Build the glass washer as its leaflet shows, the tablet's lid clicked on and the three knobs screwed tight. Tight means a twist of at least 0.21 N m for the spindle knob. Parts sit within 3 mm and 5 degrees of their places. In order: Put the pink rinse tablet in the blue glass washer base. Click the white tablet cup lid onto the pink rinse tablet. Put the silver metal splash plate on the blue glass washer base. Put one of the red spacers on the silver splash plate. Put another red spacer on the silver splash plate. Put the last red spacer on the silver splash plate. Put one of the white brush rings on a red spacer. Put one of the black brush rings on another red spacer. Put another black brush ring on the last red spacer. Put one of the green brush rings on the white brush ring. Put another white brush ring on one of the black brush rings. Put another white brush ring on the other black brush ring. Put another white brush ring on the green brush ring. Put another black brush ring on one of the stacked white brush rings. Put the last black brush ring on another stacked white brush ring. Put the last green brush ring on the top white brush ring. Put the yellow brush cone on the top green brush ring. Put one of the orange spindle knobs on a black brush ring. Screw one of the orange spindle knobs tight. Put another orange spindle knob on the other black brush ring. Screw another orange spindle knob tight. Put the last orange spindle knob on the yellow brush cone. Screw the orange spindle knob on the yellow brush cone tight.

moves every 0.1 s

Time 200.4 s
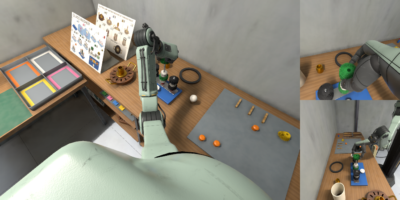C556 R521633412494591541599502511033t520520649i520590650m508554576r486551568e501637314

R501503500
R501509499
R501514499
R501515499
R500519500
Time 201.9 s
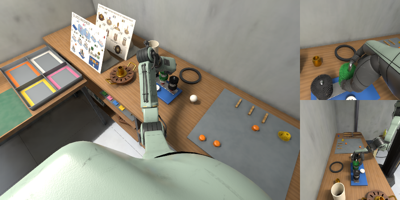C556 R522655412493591542599502511036t520518649i520592650m508554576r486551568e502645304

Rt500494500i500506500m500499506r500498505
Rm500500507r500499506
Rt500498500m500500507r500499506
R500494499t500501500m500500507r500499506
R501483499m500499506r500499505
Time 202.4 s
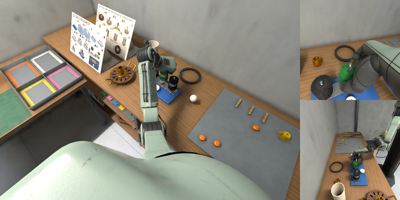C556 R522653412493591542599502511043t520513649i520598650m508553586r486549577e502645305

R508480494r500499504
R521488486500501500500
R532495479m500500501
R539497475500501500500
R543499473
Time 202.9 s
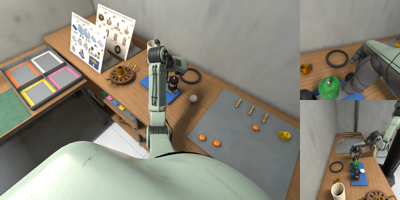C556 R537647402494590542600502509042t520514649i520598650m508552589r486548579e508648302

R544502472500501500500
R544503472t500501500
R545503471499502499500
R545504471
R545504472500501500500
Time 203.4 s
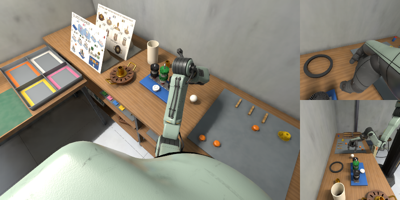C556 R563649386495591542600502508042t520514649i520598650m508552589r486548579e519654292

R546505472500501500500i500499500
R546506472
R545507471500502499500
R544509471
R545510472t500501500
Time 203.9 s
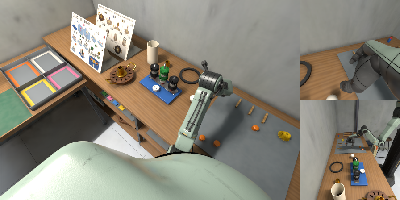C556 R589653370496591542600502506041t520514649i520597650m508552589r486548579e528657281

R546508473500501500500
R547508474500502500500
R547510473
R546510473
R545509473500502499500
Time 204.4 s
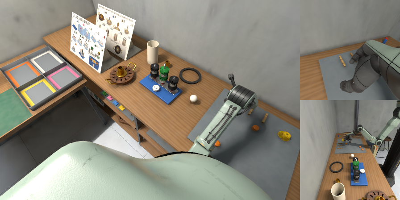C556 R615658356496591542600502504041t520515649i520597650m508552589r486548579e537658274

R544509472
R542509470
R542510470500501499500
R542511472500502499500
R542512473
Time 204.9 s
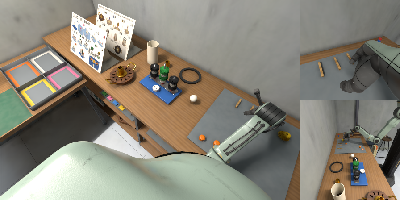C556 R637663341497591542600502502041t520515649i520597650m508552589r486548579e546656268

R543513473
R544513473500502500500
R544512473
R544512473
R544512473500502499500
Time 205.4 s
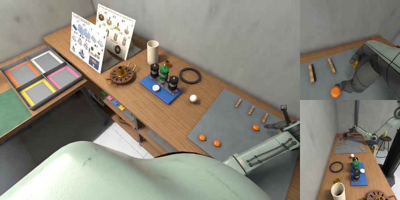C556 R664671325497591542600503501041t520515649i520597650m508552589r486548579e559652264

R544511472
R543509472
R538508476500501499500
R528506483
R517504491
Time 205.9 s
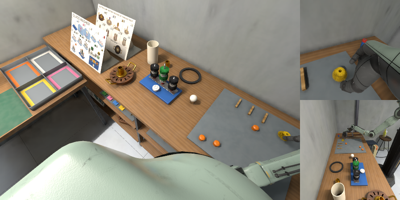C556 R683676313498590543600503500041t520515649i520597650m508552589r486548579e572643260

R507502497
R501500500500501499500
R499500501
hold
R499505507
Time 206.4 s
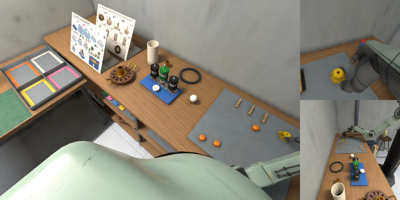C556 R685677312499590543600502499041t520515649i520597650m508552589r486548579e573643260

R499514517
R500521521t500503500i500497500
R502523518t500504500i500496500m500500499
R501519511t500501500i500499500m499500500
R500509503t500503500i500497500
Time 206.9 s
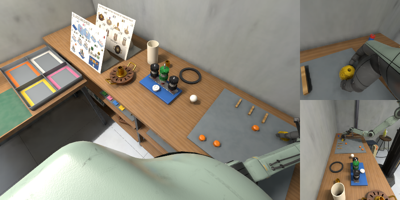C556 R685687320499590543600502499037t520517649i520595650m508552589r486548579e573641263

R500502499t500504500i500495500m500500501
hold
R500502500t499504500i500495500
Rt499504500i500494500
Rt499505500i500494500
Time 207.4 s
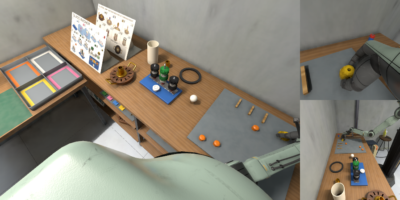C556 R686687320499590543600502499031t520520649i520588650m508552590r486548579e574641263

Ri500494500
Rt499506500i500498500
Rt499506499i500494499m500500499
Rt500508498i501492498m500500497r500500498
R499495500t500509498i501491498m500500496r500500497
R497483500m500500496r500500496
R490474505m500500497
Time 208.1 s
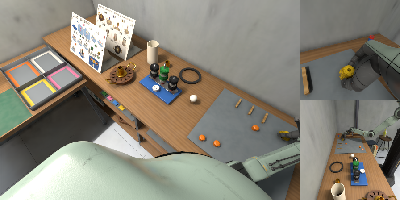C556 R685685320499590543600502498027t520522649i520584650m508552586r486549577e573642263

R477474512m500500498r500501498
R467477519
R461478524
R458480525
R457483524
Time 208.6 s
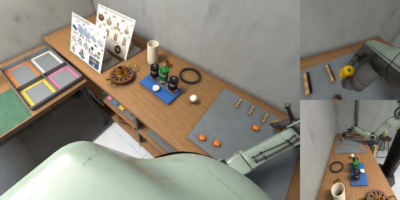C556 R667671330500590543600501498027t520522648i520584650m508552584r486549574e562649266

R457484524
R457483526499499501500
R458482527
R458482527
R457482526
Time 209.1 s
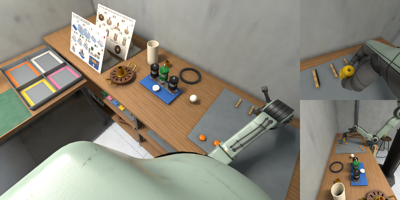C556 R643661344500591542600501498027t520522648i520584650m508552584r486549574e551653271

R455482526500499501500
R455482526
R456482525
R457483525500499501500
R457483527
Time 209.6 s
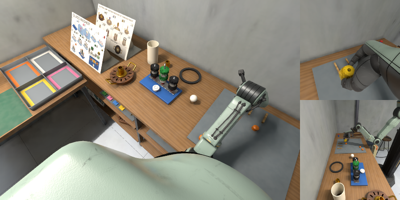C556 R619651357499591542600501499027t520522648i520584650m508552584r486549574e542654278

R456482528
R455482529
R455484529
R457486528500498500500
R458486526
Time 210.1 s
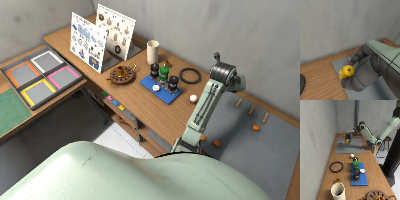C556 R594642372499591542600501500027t520522648i520584650m508552584r486549574e534652289

R458487525
R456489524
R454490525
R452492525
R453494524
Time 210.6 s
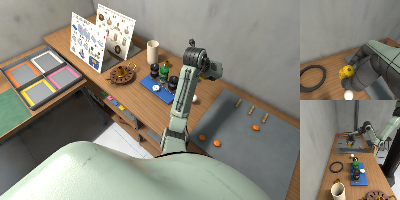C556 R569636386499591542600501500027t520522648i520584650m508552584r486549574e523648299

R454496523
R455496523
R455497524500499501500
R454499526t502508500m500500499r500500499
R454501528
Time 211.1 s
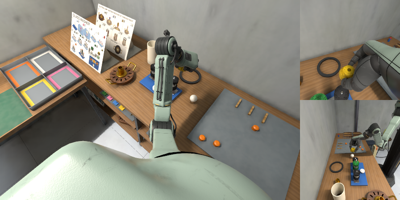C556 R543634399498591542600502501027t520522649i520584650m508552584r486549574e510643307

R453502527
R458502523
R469502518
R482501511
R494500504
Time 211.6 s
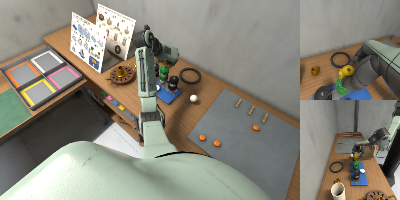C556 R523636411498591542600501501026t521523649i520584650m508552583r486549574e500637313

R500500500
hold
hold
R499506500
R499512501
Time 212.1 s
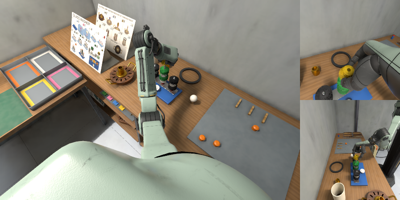C556 R523637411498591542600502501026t521523649i520584650m508552583r486549574e500638313

R499515501
R498516500t500508499
R499519500
R500521500t499506499i500494499
R501515500t499497500i499505501m500500503r500499502
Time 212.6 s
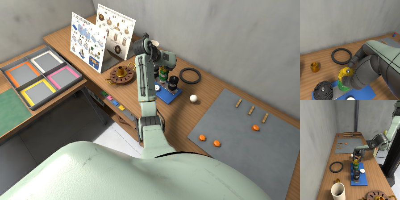C556 R522646411498590542600502501019t522528649i521579649m508552583r486549574e500641309

R500509500t499496500i499507501
R500506501t499497500m500500502r500500502
Ri500503500
Rt500498500i500502500
Rt500497500i500504500
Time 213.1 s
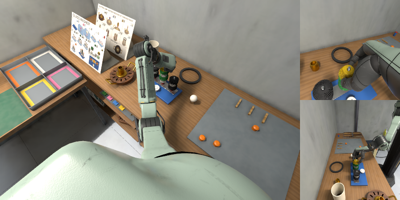C556 R522649411498591542600502501028t521522649i520587650m508552586r486549576e500642308

Rt499493500i500507500m500500501r500500501
Rt499495500m500500503r500499502
R500500500t499498500r500499503
R500498500
R501486500t500501500m500500501r500500502
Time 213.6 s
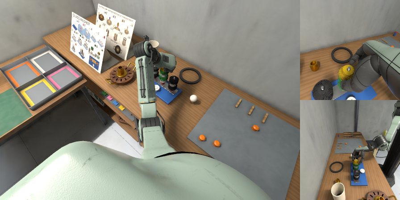C556 R522648411498591542600502501037t520517649i520594650m508552588r486548579e500642308

R503475498t500501500
R507480488m500500501
R511491478
R514501474
R514506475
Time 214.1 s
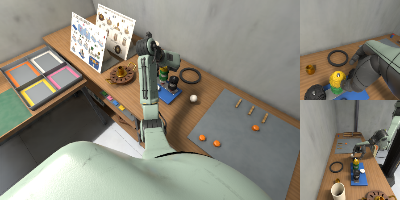C556 R527641403498590542600502501036t520518649i520594650m508552589r486548580e503644306

R509506485
hold
R500500500
hold
hold
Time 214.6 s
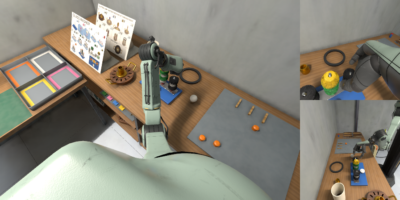C556 R529642399498591542600502501036t520518649i520594650m508552589r486548580e504646303

Rt500497501i501505501m499500505
Rt499488502i504515502m498502524
Rt500477500i506521501m498526549
Rt500475498i507524498m500565552
R500500500t500481497i506515498m502562534
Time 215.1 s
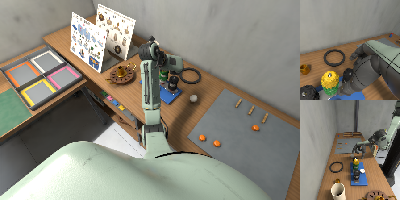C556 R529642399498591542600502501081t519497650i526616651m506577640r486548580e504646303

Rt500490498i505509498m502546510
Rm501520500
hold
R501501498500499500500t500502501i500497501m500497500
R508503489498497499500t500505501i500493501m500491500
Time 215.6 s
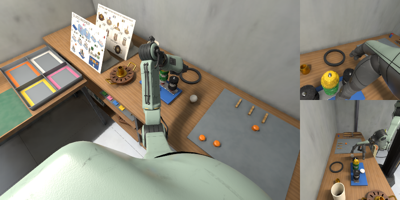C556 R529642399498591542600502501115t519487647i531625649m508625650r486548580e504646303

R516506479497495499500t500508501i500490500m500488500
R523510469496493499500t500510501i500490500m500489500
R527513462495492498500t500510500i500491499m500489500
R529514458495491498500t500507500i500490500m500489500
R528513456495490498500t500505499i500489500m500489500
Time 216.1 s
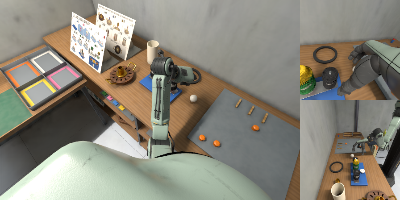C556 R542649381495594534599499516086t520502650i530608650m508606650r486548580e511656289

R529513456494491498500t500503498i500489500m500489500
R530514457494491497500t500506500i500489500m500489500
R530514458494491497500t500509500i500489500m500489500
R529514459495491498500t500510500i500494500m500495500
R529512459495491498500t500511500i500495500m500496500
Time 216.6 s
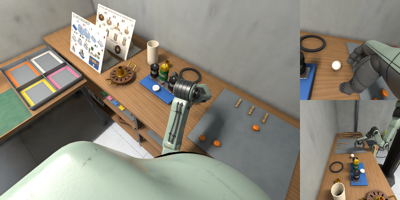C556 R558656357494597524594498534060t520511649i530591650m508589650r486548580e517663269

R529511459494491497500t500511500i500496500
R527513458494491497500t500505500i501500500m500499500
R526517457494491498500t500503500i500497500m500497500r500500499
R526517459495491498500i500499500m501500500r501500500
R527515461495491497500t500504500m500501500
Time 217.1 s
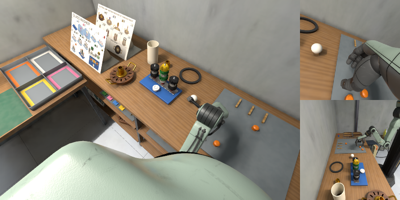C556 R574664333495599513586498551048t520520649i531588650m508587650r486548579e516667252

R528514460494491497500t500505500i500498500m500499500
R528514459494491498500t500510499i500495500m499496499r500501497
R529515459495492498500t500501500i501500500m500499500r499500500
R528516460495492497500t500499500i500502500m500502500
R522513466495493497500
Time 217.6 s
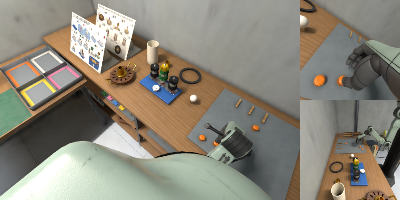C556 R590673310498600503575500566041t520526649i531586650m508586650r486548579e514667245

R515508475496495498500r500500501
R508504487
hold
hold
hold
